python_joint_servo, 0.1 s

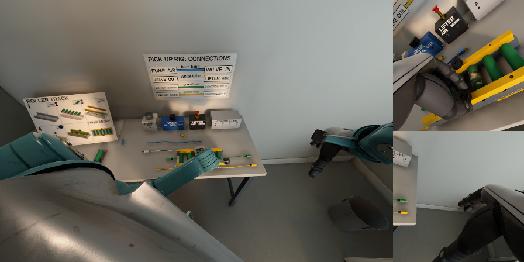R joints 70 31 -57 122 43 -107 68, 459 -115 347, 0 0 -100, 100 0 0, 96, tips 15 -12 123, 21 106 124, 4 106 125. L joints 5 10 -26 110 -26 -97 72, 398 224 71, 0 0 -100, -63 -77 0, 20, tips 15 -28 124, 24 -63 125, 6 -64 125. Torso joints 413. Base. Head 35 47. Camera 102 46 669, 56 39 -73, 57 -82 0
right.servo_j([1.220, 0.537, -1.003, 2.122, 0.758, -1.874, 1.186])
right.gripper.move(0.096)
right.move_thumb(0.015, -0.012, 0.123)
right.move_index(0.021, 0.106, 0.124)
right.move_middle(0.004, 0.106, 0.125)
left.servo_j([0.087, 0.177, -0.447, 1.911, -0.455, -1.688, 1.254])
left.gripper.move(0.020)
left.move_thumb(0.015, -0.028, 0.124)
left.move_index(0.024, -0.063, 0.125)
left.move_middle(0.006, -0.064, 0.125)
torso.move(0.413)
base.move(0.000, 0.000, 0.000)
head.move(0.613, 0.821)

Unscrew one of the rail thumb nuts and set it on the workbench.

right.servo_j([1.222, 0.535, -1.004, 2.123, 0.758, -1.877, 1.188])
left.servo_j([0.150, 0.052, -0.407, 1.798, -0.586, -1.843, 1.440])
left.gripper.move(0.005)
left.move_thumb(0.017, -0.047, 0.118)
left.move_index(0.022, -0.052, 0.122)
left.move_middle(0.005, -0.055, 0.122)
